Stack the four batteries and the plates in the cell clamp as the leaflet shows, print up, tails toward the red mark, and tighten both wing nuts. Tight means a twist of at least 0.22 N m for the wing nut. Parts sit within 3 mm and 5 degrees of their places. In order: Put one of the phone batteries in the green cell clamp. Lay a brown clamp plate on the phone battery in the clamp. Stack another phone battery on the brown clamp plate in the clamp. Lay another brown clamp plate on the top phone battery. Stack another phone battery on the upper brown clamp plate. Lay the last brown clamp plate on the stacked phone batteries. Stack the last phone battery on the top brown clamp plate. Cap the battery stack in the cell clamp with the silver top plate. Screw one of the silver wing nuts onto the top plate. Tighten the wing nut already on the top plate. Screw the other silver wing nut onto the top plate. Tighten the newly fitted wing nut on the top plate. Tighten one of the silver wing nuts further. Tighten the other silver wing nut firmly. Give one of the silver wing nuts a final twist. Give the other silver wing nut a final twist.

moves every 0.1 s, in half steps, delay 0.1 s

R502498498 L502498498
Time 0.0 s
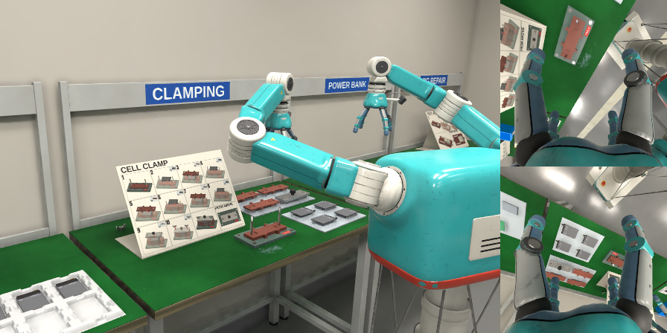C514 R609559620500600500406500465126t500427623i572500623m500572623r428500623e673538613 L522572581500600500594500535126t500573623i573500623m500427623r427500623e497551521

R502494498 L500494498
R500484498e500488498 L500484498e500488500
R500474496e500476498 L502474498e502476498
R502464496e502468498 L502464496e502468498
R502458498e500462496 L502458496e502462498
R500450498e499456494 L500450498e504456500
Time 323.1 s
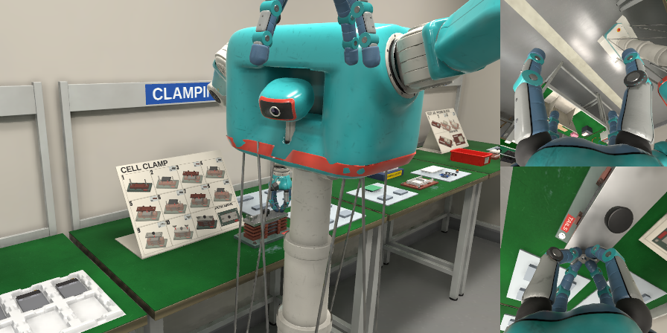C514 R528630607500600500457500590011t500487623i512500623m500512622r488500623e478526623 L512498365500600500434500575126t500573623i573500623m500427623r427500623e576477364

R500496498500546500500i484498491r518498490
R500496498500546500500i484498491r518498490
R500494498500546500500i483498491r519498489e506494503
R500496498500548500500i483498491r519498489
R500496498500548500500i483498490r518498489
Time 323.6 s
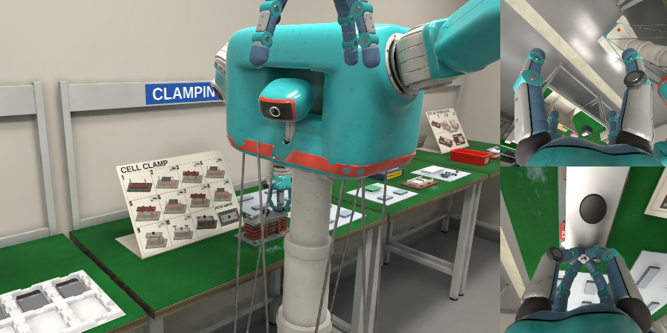C514 R528630607501600500500500600011t500487623i512500623m500512622r488500623e480524624 L512498365500600500434500575126t500573623i573500623m500427623r427500623e576477364

R500494498500546500500i483498490r518498489
R500494498500548500500i483498490r518498489
R500496498500548500500i483498490r518498489
R500494498500546500500i483498490r518498489
R500494498500546500500i483498490r518498489e504496502
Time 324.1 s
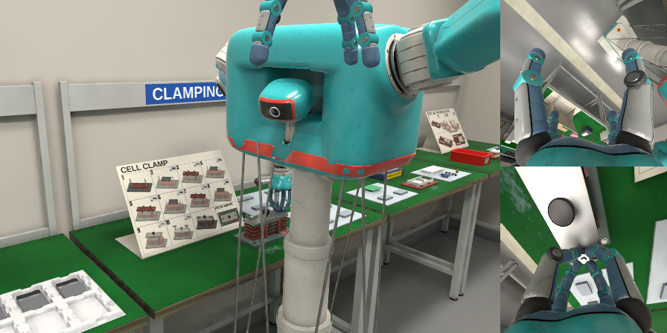C514 R528630607501600500544500590011t500488623i512500623m500512622r488500623e484521625 L512498365500600500434500575126t500573623i573500623m500427623r427500623e576477364

R500496498500546500500i483498490r518498489e494504499
R498494498500546500500i483498490r518498489
R498494498500546500500i483498490r518498489e498500498
R500496498502548502500i483498490r518498490e494504497
R500496500502548500500i483498490r518498489
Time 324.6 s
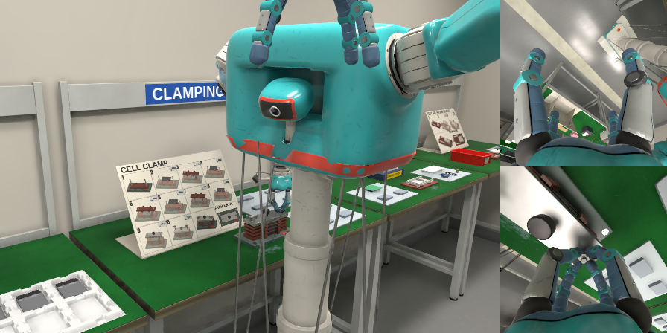C514 R528630606501600500579500562011t500488623i512500623m500512623r488500623e484521625 L512498365500600500434500575126t500573623i573500623m500427623r427500623e576477364

R498494500500546500500i483498490r518498489e502496502
R498494498500546500500i483498490r518498489e496500500
R498494498500546500500i483498490r518498489
R498494500500546500500i483498490r518498490
R498494500500538500500i483498490r518498490e506494501
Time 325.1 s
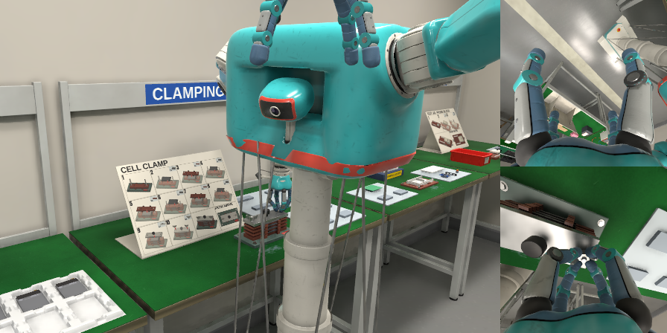C514 R528630606501600500598499521011t500488623i512500623m500512623r488500623e485521625 L512498365500600500434500575126t500573623i573500623m500427623r427500623e576477364

R498494500500526500500i483498490r518498490
R498496500500512500500i483498490r518498489
Ri483498490r518498489
Ri483498490r518498489
Ri483498490r518499489
Ri483498490r518499489
Ri483499490r518499489
Ri483499490r518499489
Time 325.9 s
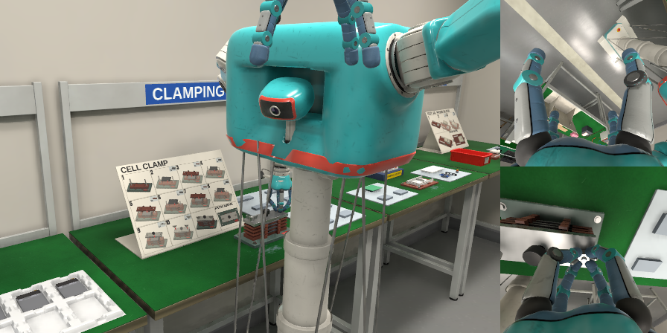C514 R528630606501600500600499505011t500488623i512500623m500512623r489500623e486520626 L512498365500600500434500575126t500573623i573500623m500427623r427500623e577477364

Ri483499490r518499489
Ri483499490r518499489
Ri483499490r518499489
Rt500508496i487499493m500489494r514499493
Rt500503499i495500498m500496498r505500498
Rt500499500i501500500m500501500r499500500
Rt500498500i502500500m500502500r498500500
Rt500497500i503500500m500503500r497500500
R500496500t500496500i504500500m500503500r496500500
Rt500488500i512500499m500511500r485500499
Rt500486500i515500500m500515500r481500499
